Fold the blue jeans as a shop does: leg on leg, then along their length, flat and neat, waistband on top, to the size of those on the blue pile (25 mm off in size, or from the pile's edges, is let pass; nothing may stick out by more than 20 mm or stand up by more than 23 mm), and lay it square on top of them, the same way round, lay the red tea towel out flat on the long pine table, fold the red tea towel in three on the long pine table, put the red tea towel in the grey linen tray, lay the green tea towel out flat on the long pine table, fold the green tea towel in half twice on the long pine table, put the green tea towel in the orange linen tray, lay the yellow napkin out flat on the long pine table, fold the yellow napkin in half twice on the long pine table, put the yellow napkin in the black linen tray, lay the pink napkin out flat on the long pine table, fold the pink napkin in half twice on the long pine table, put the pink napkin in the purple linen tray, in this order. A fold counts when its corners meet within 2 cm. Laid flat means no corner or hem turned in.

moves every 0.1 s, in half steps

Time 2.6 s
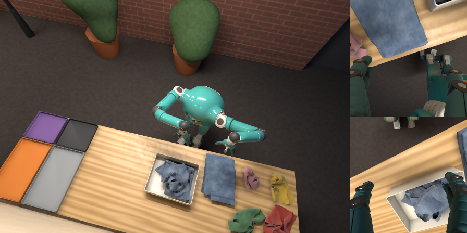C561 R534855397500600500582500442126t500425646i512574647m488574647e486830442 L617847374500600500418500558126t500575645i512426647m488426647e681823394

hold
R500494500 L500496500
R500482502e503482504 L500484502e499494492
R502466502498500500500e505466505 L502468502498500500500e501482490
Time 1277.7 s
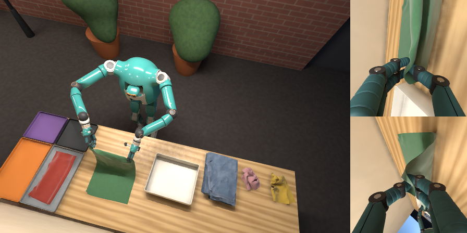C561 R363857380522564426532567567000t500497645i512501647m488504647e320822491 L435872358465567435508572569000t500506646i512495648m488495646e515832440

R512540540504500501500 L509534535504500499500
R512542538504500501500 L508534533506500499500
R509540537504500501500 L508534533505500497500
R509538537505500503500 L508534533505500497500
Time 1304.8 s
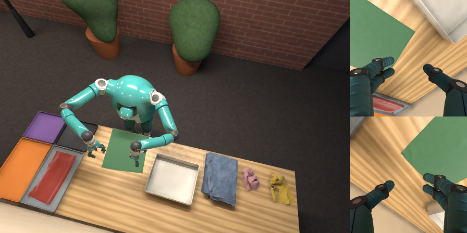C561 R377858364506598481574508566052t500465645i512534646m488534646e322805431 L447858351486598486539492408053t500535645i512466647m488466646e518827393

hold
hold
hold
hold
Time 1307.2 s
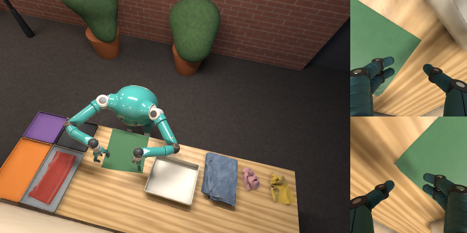C561 R377891365507598481574507566052t500465645i512534646m488534646e314851417 L447891351486598486539492408053t500535645i512466647m488466646e521862380

R500524500e500548490 L500524500e498536490
Re502534491 L500512500498500500500e499522494
L500500500
hold
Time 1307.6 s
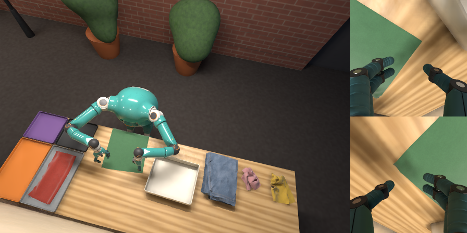C561 R377892365506598481574508566052t500465645i512534646m488534646e314857415 L447892352486598485539491408053t500535645i512466647m488466646e521867379

hold
R500504500500500500500
hold
R500506500 L500508500502498500500
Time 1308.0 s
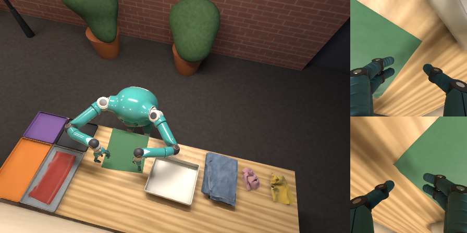C561 R377892365506598480574508566052t500465645i512534646m488534646e314857415 L447893352486598485539492408053t500535645i512466647m488466646e521867379

R502514500502502500500 L500516500502496500500e502498501
R501528498506504501500 L499530502504492499500e507494502
R502540500508506500500 L499540504507488496500e507494502
R504548499508506500500 L499548504509484496500e505494503
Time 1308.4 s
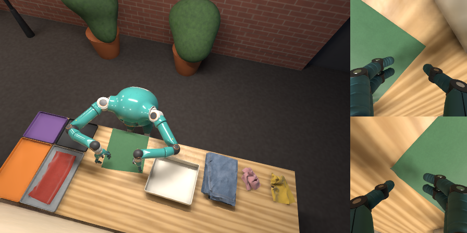C561 R378899365506599485577506564052t500465645i512534646m488534646e315860414 L447899352489599488545495411053t500535645i512466647m488466646e521866379

R505550495508506500500 L499550502508482498500e502500501
R502554493508506500500 L499552502508482498500e498514500
R501554494508506500500 L500548502508484498500
R501542494508506500500 L500540500508486498500
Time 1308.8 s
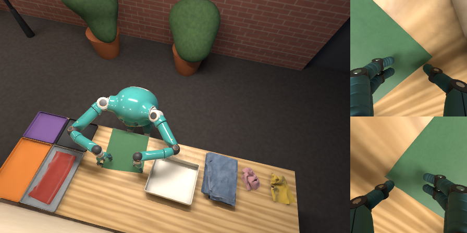C561 R378910363505599491579502561052t500465645i512534646m488534646e316865413 L447910353492599493556499417053t500535645i512466647m488466646e521868379

R501534496 L500534502505490497500
R501518496502502500500 L499518502503494497500
L499508502
L500502500
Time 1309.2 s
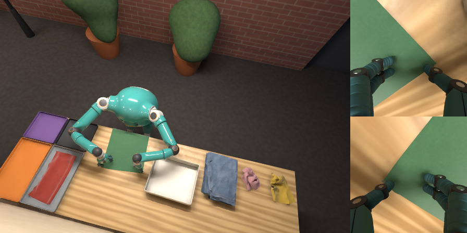C561 R378914363505600493580500560052t500465645i512534646m488534646e318868413 L447914353494600495560500420053t500535645i512466647m488466646e520871379

hold
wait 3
R500498500 L500496500
hold
R500498500
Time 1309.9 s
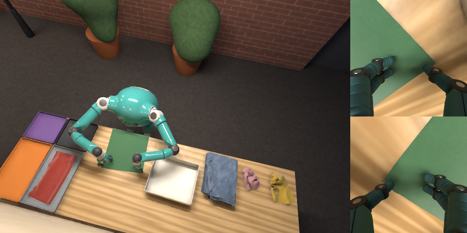C561 R378913363505600493580500560052t500465645i512534646m488534646e317867413 L447913353493600495559500420053t500535645i512466647m488466646e520870379

hold
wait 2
R500502500 L500502500
R500504500 L500504500
R500506500 L500506500
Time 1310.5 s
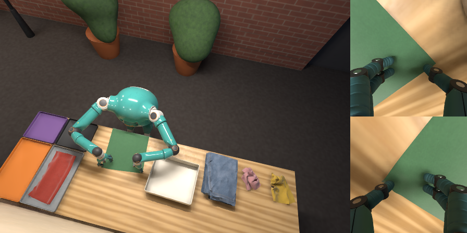C561 R378914363505600493580500560052t500465645i512534646m488534646e317867413 L447914353493600495559500420053t500535645i512466647m488466646e520870379

hold
R500504500 L500504500
R500504500
L500502500
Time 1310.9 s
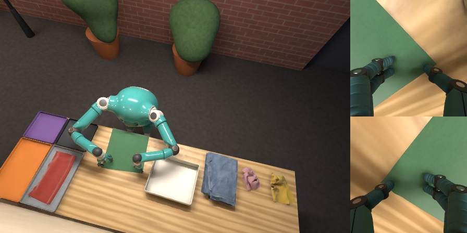C561 R378914363505600493580500560052t500465645i512534646m488534646e317868413 L447914353493600495559500420053t500535645i512466647m488466646e520871379

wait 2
L500502500
R500502500
R500504500 L500504500
R500504500 L498504500
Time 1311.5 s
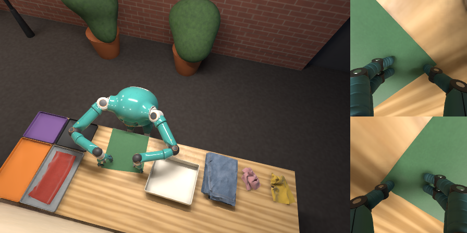C561 R378915363505600493580500560052t500465645i512534646m488534646e317868413 L447915353493600495559500420053t500535645i512466647m488466646e520871379

R500504500 L498504500
R500504500 L500504500
R500504500
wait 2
R500504498 L500504498i500499500
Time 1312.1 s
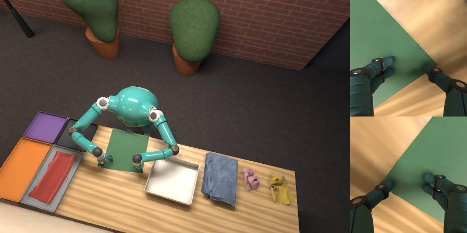C561 R378915363505600493580500560052t500465645i512534646m488534646e317868413 L447915353493600495559500420053t500535645i512466646m488466646e520871379

R497504497i500501501 L497504495
R494504491 L493504489
R491504488 L490504486
R488504484 L490504482
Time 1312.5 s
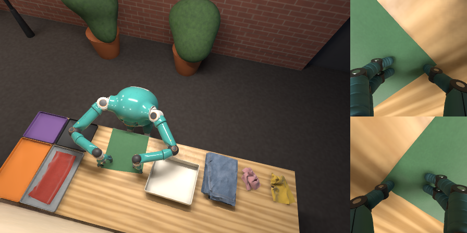C561 R378915362505600493580500560053t500465645i512537647m488534646e318868413 L446915351493600495559500420053t500535645i512465646m488466646e519872378

R485504481i500497500 L486504477498500500500
R485504479i500496500 L484502475i500500501
R484504477i500495500 L483502473
R484504477500500502500 L485504473
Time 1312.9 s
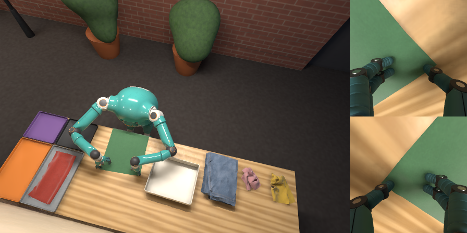C561 R375915358506600493580500560053t500465645i512537647m488534646e318868412 L443915347493600495559500420053t500535645i512465647m488466646e515872377

R485504479i500495500 L486504475
R485504479i500495500 L486502475i500501500
R484504477 L485502473498498500500
R484504477 L484502475i500502500
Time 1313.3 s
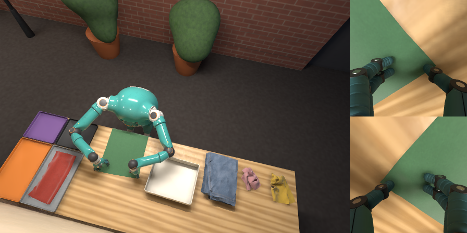C561 R372915353505600494580499560052t500465645i512535647m488534646e319868412 L440915341493600495560500420053t500535645i512465647m488466646e510872375

R484504477i500496500 L486502475
R486504477 L486502475
R486504477 L488502474
R486504477 L488502474
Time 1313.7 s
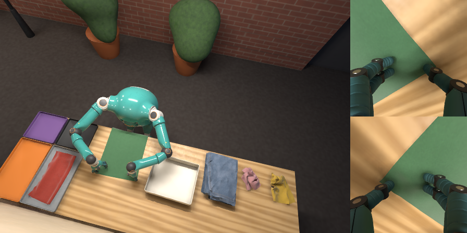C561 R369915349505600494580499560052t500465645i512534647m488534646e320867411 L437915336493600495560500420053t500535645i512466647m488466646e506872373

R486504477 L488502474
R488504476 L487502472498502500500
R488504476498502500500 L488502474
R488504476 L488502474498502500500
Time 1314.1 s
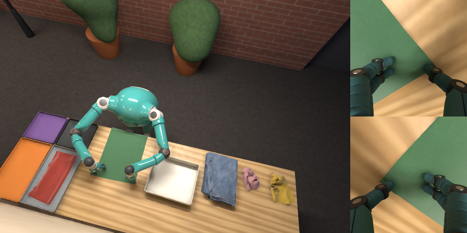C561 R366915344505600494580499560052t500465645i512534647m488534646e322867409 L434915330492600495559500419053t500535645i512466647m488466646e501871372

R486504475496502501500i500498500 L488502474
R486504475496504501500 L488502474498502500500
R488504474 L489502472499502502500
R488504474498502500500 L487502472499502502500
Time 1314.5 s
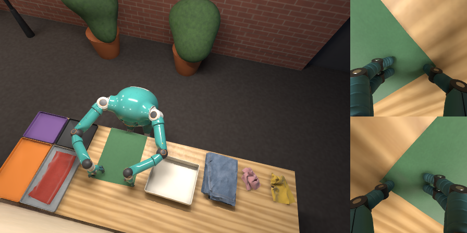C561 R364915339505600493582500558052t500465645i512534646m488534646e324866408 L432915325491599494558500418053t500535645i512466647m488466646e496871371

R488504474498502499500 L488502474498502500500
R488504474i500499500 L490502474498502500500
R488504474498502500500 L490502474498502500500
R490502474496504501500 L489502472498502500500
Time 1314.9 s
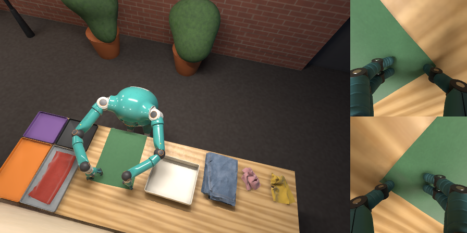C561 R362915334506599492582499557052t500465645i512534646m488534646e327866406 L429915319491599494557500418053t500535645i512466647m488466646e491870370

R490502474 L487502472498502500500
R488504474498502500500 L490502474498502500500i500500501
R488504474498502500500 L490502474499502502500
R490504474498502500500 L490502474499502502500
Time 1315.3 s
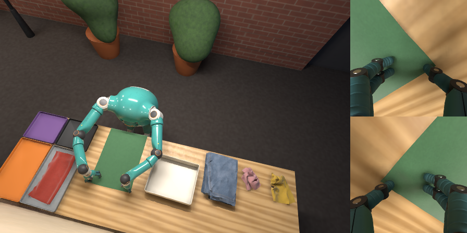C561 R359915329507599491583499555052t500465645i512535646m488534646e330865404 L427915314490599494555501417053t500535645i512465647m488466646e486868369

R489504472498502500500 L489504472i500501500
R489502472498502500500 L489502472496502501500
R490504474496504501500i500498501 L489502472
R492504475 L492502473498502500500
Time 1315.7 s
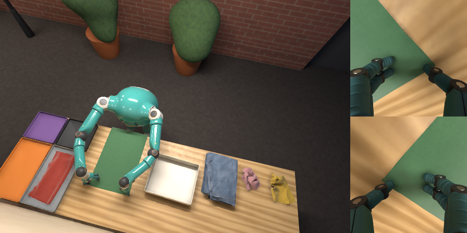C561 R357915324507599490584499554052t500465645i512534646m488534646e336864402 L425915308489599493554500416053t500535645i512465647m488466646e479866369

R492504477498502500500 L492502477498502500500
R493504481 L493502481
R494504485498502500500 L495504487
R495504489 L498504492
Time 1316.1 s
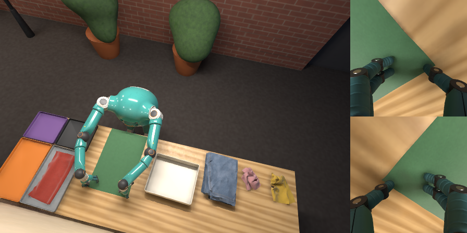C561 R356915320507599490585499553052t500465645i512535647m488534646e340862400 L423915304488599493553500415053t500535645i512465647m488466646e473864369

hold
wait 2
Ri500497499 Li500501499
R498500499 L501500498
R498494499 L501492498
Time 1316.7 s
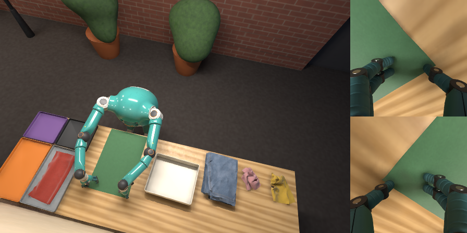C561 R356915319507599489585500553052t500465645i512533646m488534646e341862399 L423915304488599492553500415053t500535645i512466646m488466646e473864369

R498482499i500499500 L501480496i500501500
R500472498i500501500 L499470496i500500501
R498466499i500502500 L501466496
R498464499 L503464497
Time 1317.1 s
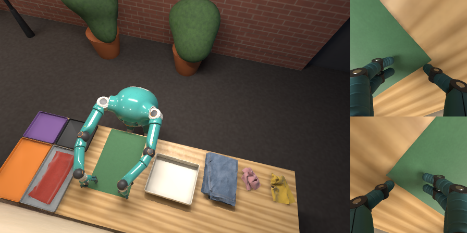C561 R356910319507599489585500553051t500465645i512533646m488534646e341859399 L424909303488599492553500415053t500535645i512466647m488466646e472861369

R496468499 L503468497
R498476499 L503478497
R498486499 L502486500
hold
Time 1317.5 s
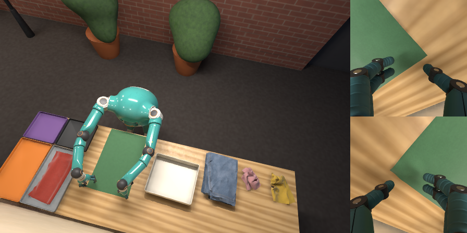C561 R355904319507599489585500553052t500465645i512534646m488534646e342856399 L424904302488599492553500415053t500535645i512466647m488466646e471858369

L500500500
hold
hold
E508501
E531501
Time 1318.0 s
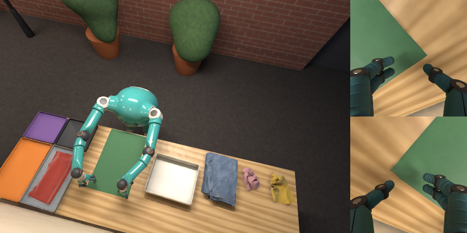C561 R355904319507599489585500553052t500465645i512534646m488534646e342856399 L424904302488599492553500415053t500535645i512466647m488466646e471858369

E564501
E595500
E614500
E615500
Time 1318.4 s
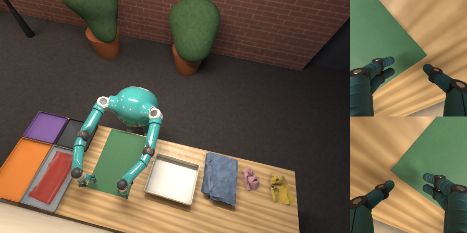C561 R355904319507599489585500553052t500465645i512534646m488534646e342856399 L424904302488599492553500415053t500535645i512466647m488466646e471858369

E597500
E564500
hold
hold
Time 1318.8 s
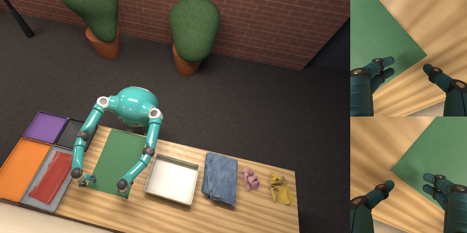C561 R355904319507599489585500553052t500465645i512534646m488534646e342856399 L424904302488599492553500415053t500535645i512466647m488466646e471858369

hold
hold
hold
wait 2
E489500
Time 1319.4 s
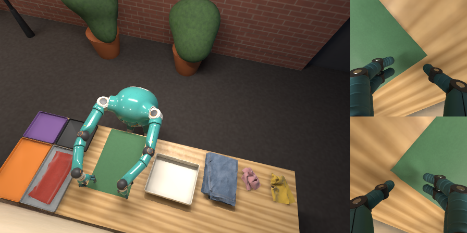C561 R355904319507599489585500553052t500465645i512534646m488534646e342856399 L424904302488599492553500415053t500535645i512466647m488466646e471858369

E466500
E435500
E404500
E376500
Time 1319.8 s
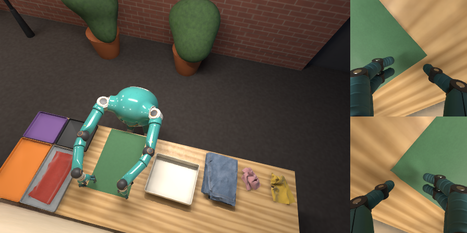C561 R355904319507599489585500553052t500465645i512534646m488534646e342856399 L424904302488599492553500415053t500535645i512466647m488466646e471858369

E357500
E346500
E345500
E354500
